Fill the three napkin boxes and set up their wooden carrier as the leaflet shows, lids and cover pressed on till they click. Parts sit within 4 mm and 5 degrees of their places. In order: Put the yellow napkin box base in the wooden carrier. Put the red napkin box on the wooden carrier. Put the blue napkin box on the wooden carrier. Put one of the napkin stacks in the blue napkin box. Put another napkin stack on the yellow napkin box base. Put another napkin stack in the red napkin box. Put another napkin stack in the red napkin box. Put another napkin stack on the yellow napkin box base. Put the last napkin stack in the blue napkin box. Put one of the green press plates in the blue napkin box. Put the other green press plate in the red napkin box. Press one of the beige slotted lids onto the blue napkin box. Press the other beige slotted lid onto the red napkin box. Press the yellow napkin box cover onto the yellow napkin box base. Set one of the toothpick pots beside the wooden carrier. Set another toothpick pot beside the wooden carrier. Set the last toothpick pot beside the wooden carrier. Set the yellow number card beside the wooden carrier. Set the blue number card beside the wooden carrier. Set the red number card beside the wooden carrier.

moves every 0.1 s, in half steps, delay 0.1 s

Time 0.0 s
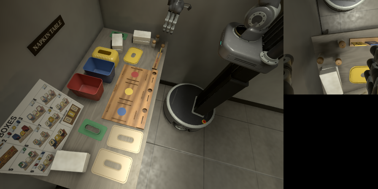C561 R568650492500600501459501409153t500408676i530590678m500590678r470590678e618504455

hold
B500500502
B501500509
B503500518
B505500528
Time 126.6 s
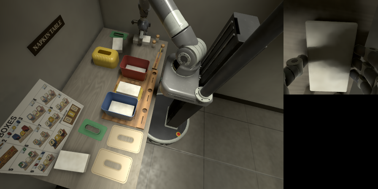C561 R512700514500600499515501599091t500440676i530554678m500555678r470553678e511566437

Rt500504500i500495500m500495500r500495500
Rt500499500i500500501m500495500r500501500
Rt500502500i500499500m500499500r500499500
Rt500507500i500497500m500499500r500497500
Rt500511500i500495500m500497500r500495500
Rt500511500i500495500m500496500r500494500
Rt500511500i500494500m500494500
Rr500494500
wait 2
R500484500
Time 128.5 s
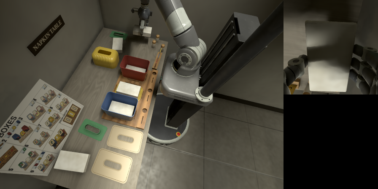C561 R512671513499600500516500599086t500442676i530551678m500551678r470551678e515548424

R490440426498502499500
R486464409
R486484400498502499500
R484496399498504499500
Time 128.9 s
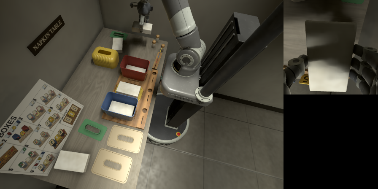C561 R510660495499600500517500599086t500442676i530551678m500551678r470551678e519536408

R483500398
R484500396497502500500e519470432
R484500396497504500500
R484500399
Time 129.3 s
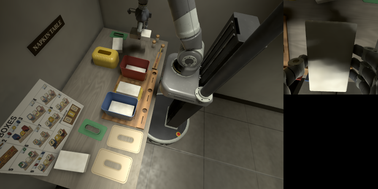C561 R506660473499600500519501598086t500442676i530551678m500551678r470551678e524528392

R484500402498502499500
R484500402498502499500
R486500400498502499500
R487498399498502499500
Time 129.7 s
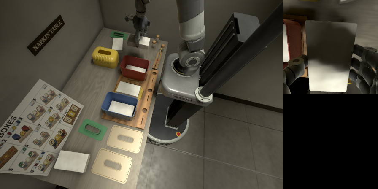C561 R503660453499600500521500598086t500442676i530551678m500551678r470551678e532524383

R487498399498504499500
R486498400
R486498400497502500500
R488500404497502500500
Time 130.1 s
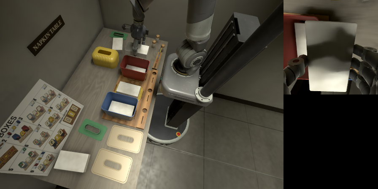C561 R500660428500600500523500597086t500442676i530551678m500551678r470551678e550518376

R488504416498502499500
R490522444
R495540472497502500500
R498540490
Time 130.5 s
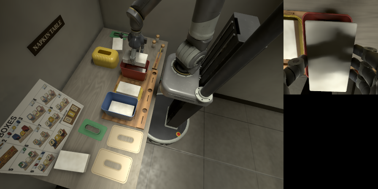C561 R498663412500600499525501597086t500442676i530551678m500551678r470551678e549518373

R500528500
R502512501
hold
hold
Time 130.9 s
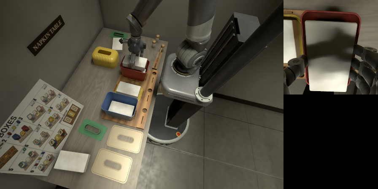C561 R498668412500600498525501597086t500442676i530551678m500551678r470551678e544519371

R502500501
hold
R499504502
R499506502
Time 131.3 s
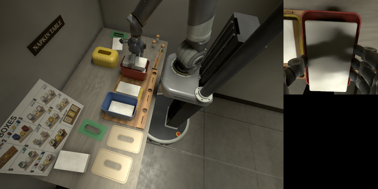C561 R498668412500600498525502597086t500442676i530551678m500551678r470551678e544519372

R499508502
R502508501
R502506501
hold
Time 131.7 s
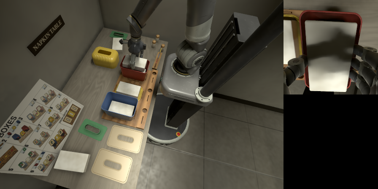C561 R498670412500600498525502597086t500442676i530551678m500551678r470551678e541520371

hold
R500500500
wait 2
Rt500508500i500496500m500496500r500496500
Rt500503500i500499500m500499500r500498500
Rt500499500i500501500m500501500r500501500
Rt500498500i500502500m500502500r500502500
Rt500497500i500503500m500503500r500503500
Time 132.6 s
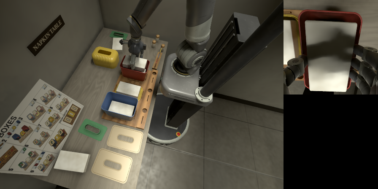C561 R498671412500600498525502597089t500440676i530552678m500552679r470552678e541520371

Rt500496500i500504500m500504500r500504500
Rt500493500i500509500m500509500r500509500
Rt500496500i500508500r500508500
hold
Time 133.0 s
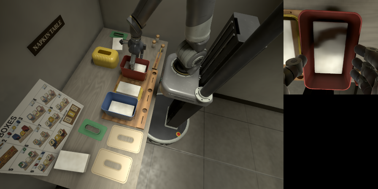C561 R498671412500600498525502597102t500435676i530560679m500560679r470560678e541520371

hold
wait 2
R500488500t500499500i500502500m500502500r500502500
R499476504500502500500
R491476519500508500500
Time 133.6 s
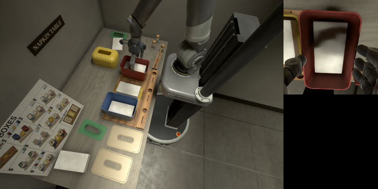C561 R498670412500600498525502597104t500435676i530562679m500562679r470562678e542520371

R483486535500516500500
R472494550501524498500
R469498560501530498500e430522489
R465502568500532500500
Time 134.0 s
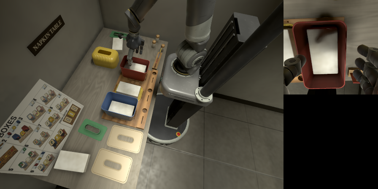C561 R493666421500600499539501592105t500435676i530563679m500563679r470563678e535522371

R463504571500532500500
R463504574502534501500
R463504574502534501500
R463502574502532501500
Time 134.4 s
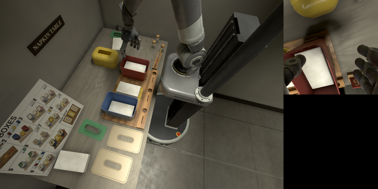C561 R485667437500600499562501579106t500435676i530563679m500563679r470563678e518530373

R463502574502534501500
R466502573502534501500
R466502573502534501500
R464502575502532501500
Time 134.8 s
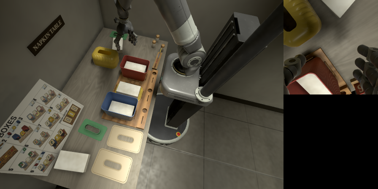C561 R478667453500600499580501560106t500435676i530563679m500563679r470563678e505539380

R464504575502532501500
R464504572500534503500
R463502571500534503500
R463500571502532501500
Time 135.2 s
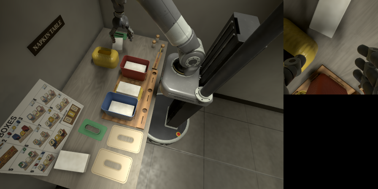C561 R470668469499600499593501537106t500435676i530563679m500563679r470564678e496550389

R463504571502532501500
R463518571502534501500
R466534566502532501500
R477564548502522501500
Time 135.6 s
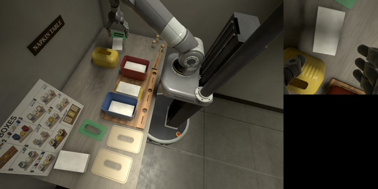C561 R461671485499600499599501512106t500435676i530563679m500563679r470564678e488564399

R488588526502510501500
R496592510502504501500
R500584500
R503568497
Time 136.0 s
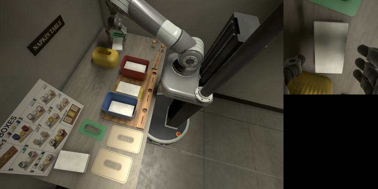C561 R459689490500600499600500504106t500435676i530563679m500563679r470564678e484576406

R501554498
R500540500e492526501
R501530498
R501514498
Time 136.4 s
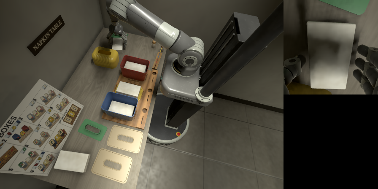C561 R459700490499600500600501504106t500435676i530563679m500563679r470564678e482582407

hold
hold
hold
Rt500505500i500497500m500497500r500497500
Rt500506500r500496500
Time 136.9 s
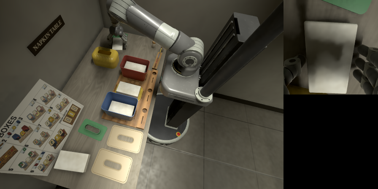C561 R459701490499600500600501504105t500435676i530563679m500563679r470563678e482582407

Ri500496500m500496500r500496500
Rt500502500i500496500m500496500r500496500
Rt500501500i500496500m500496500r500496500
Rt500501500i500496500m500496500r500495500
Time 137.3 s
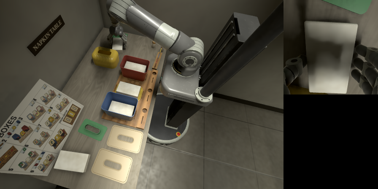C561 R459701490499600500600501504096t500439676i530558678m500558679r470558678e482582407

Rt500503500i500496500m500496500r500495500
Ri500496500m500496500r500495500
Rt500504500i500496500m500496500r500495500
Ri500496500m500496500r500495500
Rt500499500i500495500m500495500r500501500
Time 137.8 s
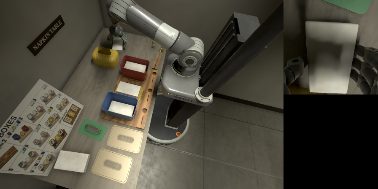C561 R459701490499600500600501504088t500441676i530553678m500552679r470552678e482582407

Rr500501500
Rt500504500i500500499m500500499r500498500
Rt500509500i500499500m500499500r500496500
Rt500513500i500497500m500497500r500494500
Rt500511500
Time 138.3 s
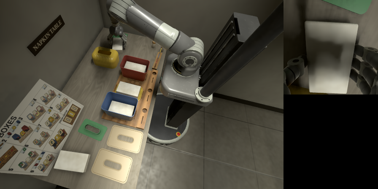C561 R459701490499600500600501504086t500443676i530552678m500552678r470552678e482582407

Ri500494499m500494499r500493499
R500498500
R500484500
R500464500i500495500m500495500
R501444498
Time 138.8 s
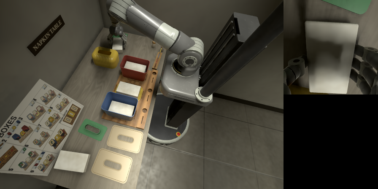C561 R459699490499600500600501504086t500443676i530552678m500552678r470551678e483580406

R500426500
R500412503
R500402500
R502398494500498500500
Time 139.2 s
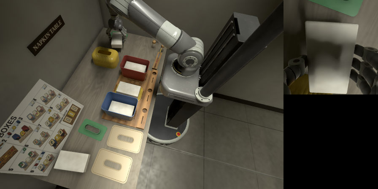C561 R459682490499600500600501504086t500443676i530552678m500552678r470552678e486569402

R506404481498494499500
R511418457498486499500
R515436431498478499500
R521462412498474499500
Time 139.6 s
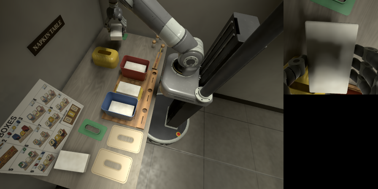C561 R461662483498600500599502512086t500443676i530552678m500552678r470552678e493555393

R523484403498472499500
R526496400498470499500
R527500399498468499500e539452433
R527500399500468497500
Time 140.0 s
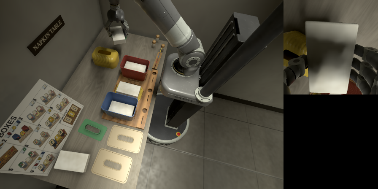C561 R466658462498600500594502533086t500443676i530552678m500552678r470552678e502542378

R527500399500470497500
R526500400498470499500
R526498400498470499500
R524498402498470499500
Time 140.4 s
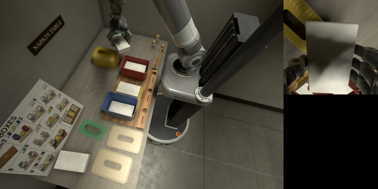C561 R471658443498600500585501552086t500443676i530552678m500552678r470551678e511535369

R523500401498470499500
R523500401498470499500
R523500401498470499500
R524500402498470499500
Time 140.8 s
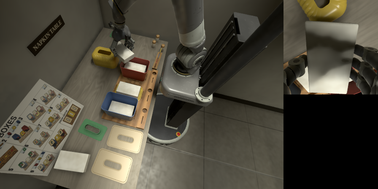C561 R477658418499600499569501573086t500443676i530552678m500552678r470551678e531524360

R524500402498470499500
R524500402498470499500
R523500401498470499500
R526500400498470499500
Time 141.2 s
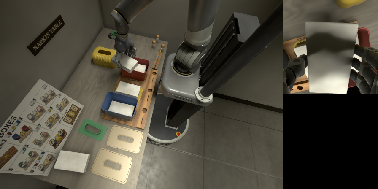C561 R482658396499600499550501587086t500443676i530552678m500552678r470551678e547519362

R527502402500470500500
R526518409500472500500
R520540422498476499500
R509564453498486499500
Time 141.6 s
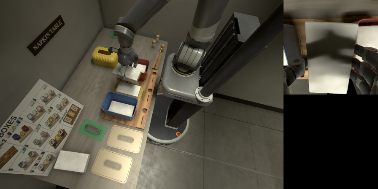C561 R486660377499600500531501595086t500443676i530552678m500552678r470551678e554518365

R503580484
R500576500497500500500
R499564504
R502546504
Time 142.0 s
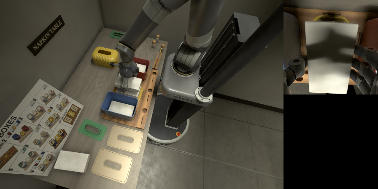C561 R488678371500600499525501597086t500443676i530552678m500552678r470551678e536525349

R502530501
R502516501
hold
hold
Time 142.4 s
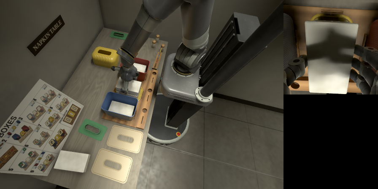C561 R488684371500600499525501597086t500443676i530552678m500552678r470551678e532527349

hold
hold
R499502502
R497504500
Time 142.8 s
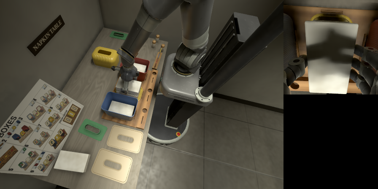C561 R488684371500600499525501597086t500443676i530552678m500552678r470551678e532527349

R497506500
R499508502
R499510502
R500510500
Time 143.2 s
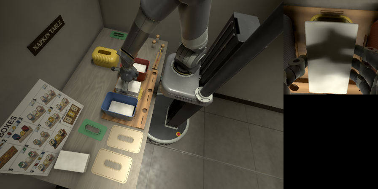C561 R487686371500600499525501597086t500443676i530552678m500552678r470551678e529528348

R500508500
R502508501
R500508500
R500506500
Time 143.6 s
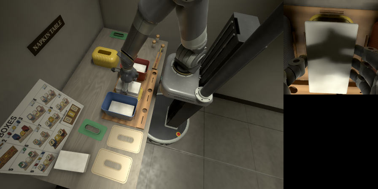C561 R487688371500600499525501597085t500443676i530552678m500552678r470551678e527529348

R500498500
hold
hold
R500500500
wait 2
R500500500t500507499i500496500m500496500r500496500
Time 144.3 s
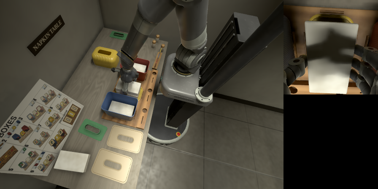C561 R487688371500600499525501597088t500441676i530553678m500553678r470552678e527529348

Rt500502500i500499500m500499500r500499500
Rt500499500i500501500m500501500r500501500
Rt500498500i500503500m500503500r500502500
Rt500497500i500504500m500504500r500504500
Rt500496500i500505500m500505500r500505500
Rt500493500i500508500m500508500r500509500
Rt500496500i500507500m500507500
hold
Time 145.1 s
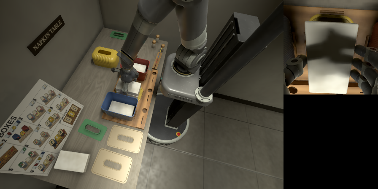C561 R487688371500600499525501597100t500436676i530560678m500560678r470560678e527529348

hold
hold
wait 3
R500486500
R500468500
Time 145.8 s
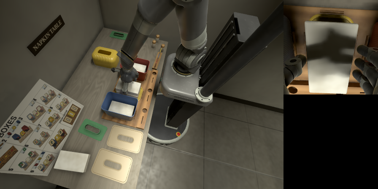C561 R487687371500600499525501597103t500436676i530562678m500562678r470562678e529528348

R501450498
R498436499t500498500i500501500m500501500r500501500
R495422493
R493414486
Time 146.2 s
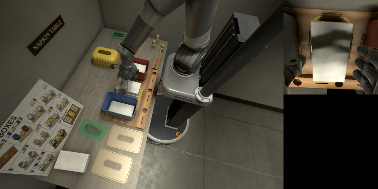C561 R487675371499600498525502597104t500435676i530563678m500563678r470563678e543522353

R477438462501498498500t500499500
R455472432
R443496413501498498500
R441502409500496500500
